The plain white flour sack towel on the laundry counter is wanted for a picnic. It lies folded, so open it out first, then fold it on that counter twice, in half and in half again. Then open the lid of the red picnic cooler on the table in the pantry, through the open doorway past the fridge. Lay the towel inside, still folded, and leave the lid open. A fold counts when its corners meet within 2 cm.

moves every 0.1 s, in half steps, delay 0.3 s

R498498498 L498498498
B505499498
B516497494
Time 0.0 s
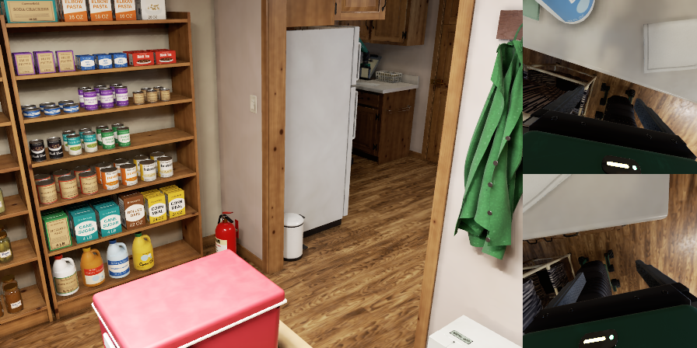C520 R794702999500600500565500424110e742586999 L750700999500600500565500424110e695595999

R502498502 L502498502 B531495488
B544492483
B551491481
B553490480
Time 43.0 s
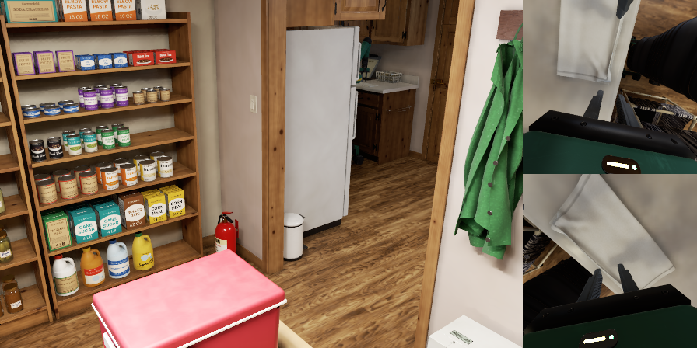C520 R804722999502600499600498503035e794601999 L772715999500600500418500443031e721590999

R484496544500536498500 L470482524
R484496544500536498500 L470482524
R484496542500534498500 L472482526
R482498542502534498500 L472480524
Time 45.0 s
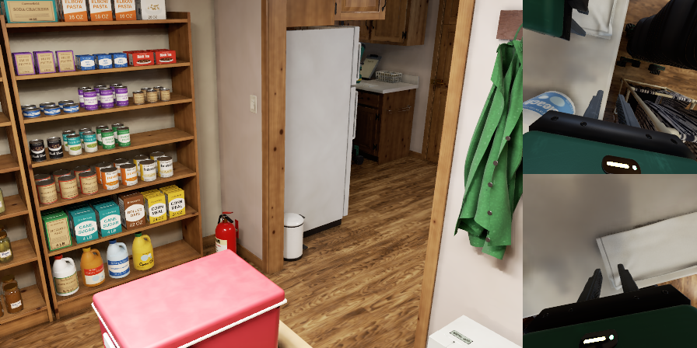C520 R792721999502600496556495417035e785620999 L749702999500600500418500443031e708585999

hold
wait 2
R498516498
R498536498
R500546498500500498500
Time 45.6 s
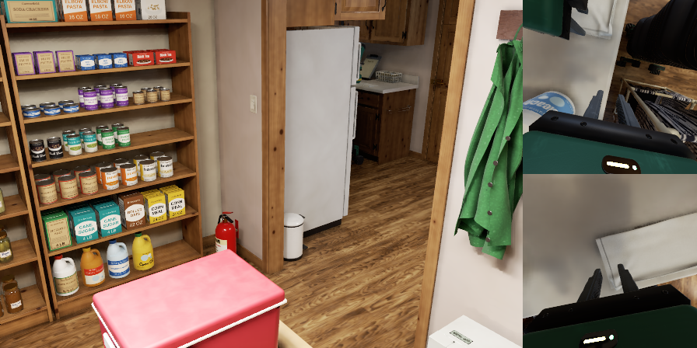C520 R792721999502600496556495417035e785620999 L749702999500600500418500443031e708585999

R500544498
R500534498
R500524496502500500500e512516504
R502510494
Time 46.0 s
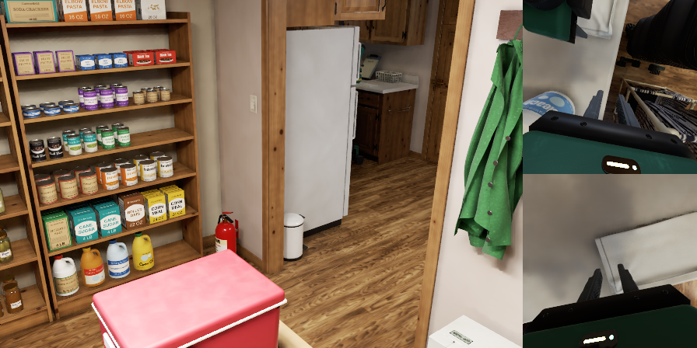C520 R792728999503600495556494417035e785623999 L749702999500600500418500443031e708585999

R506502490502500500493
R508502486
R508502484498500500493
R508502484
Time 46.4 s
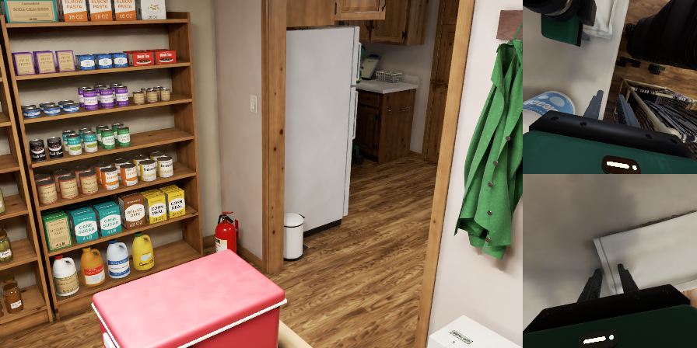C520 R792734999503600496556495417036e787626999 L749702999500600500418500443031e708585999

R508502488500500500493
R506502490
R502502496500500500494
hold
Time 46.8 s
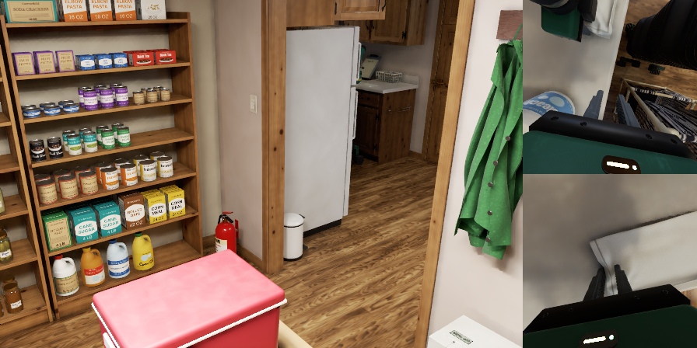C520 R793734999503600496556495417022e788625999 L749702999500600500418500443031e708585999

R500502498500500500497
hold
hold
hold
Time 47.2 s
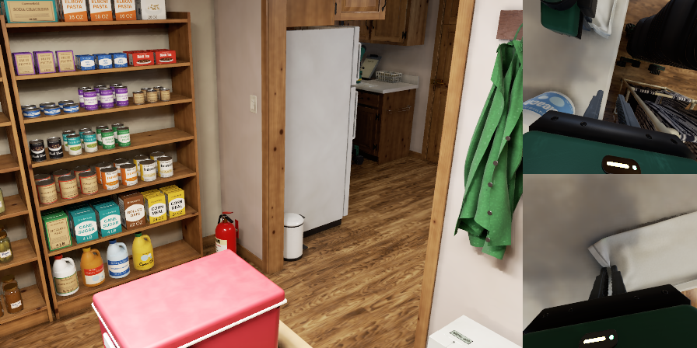C520 R794734999503600496556495417009e788624999 L749702999500600500418500443031e708585999

R500500496500498500497
R500492496500498500504
R500480496500500500504
R502464494
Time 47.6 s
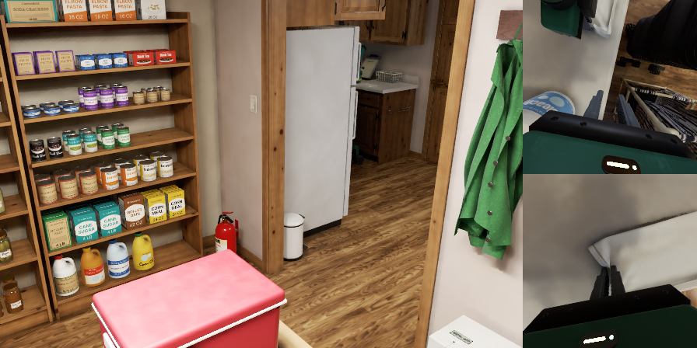C520 R794734999503600496556495417006e788624999 L749702999500600500418500443031e708585999

R504454488500500500504
R504466490
R502486494
hold
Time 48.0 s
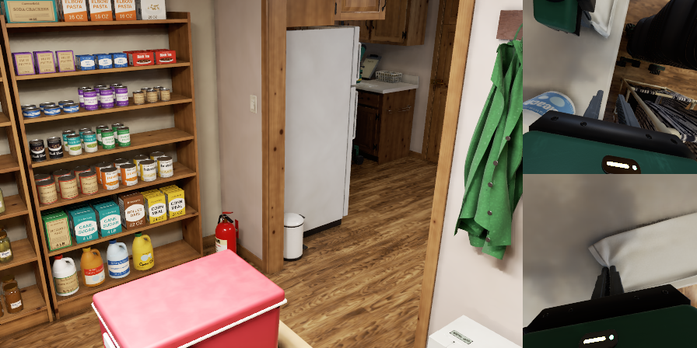C520 R794729999503600496556495417004e788622999 L749702999500600500418500443031e708585999

hold
hold
hold
R514472476512500508500
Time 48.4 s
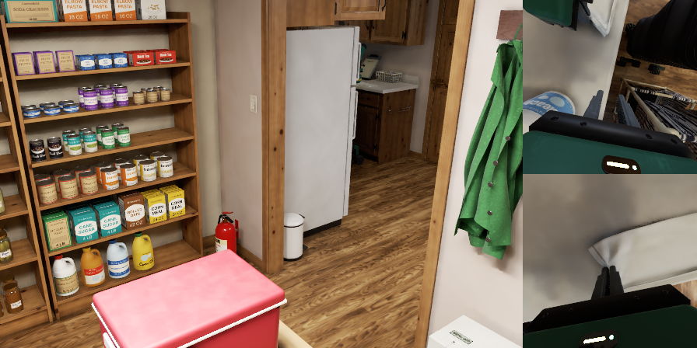C520 R795726999503600496556495418004e788620999 L749702999500600500418500443031e708585999

R530448456524500516500
R538438444528502520500
R540442438526500520500
R540446438526498520500
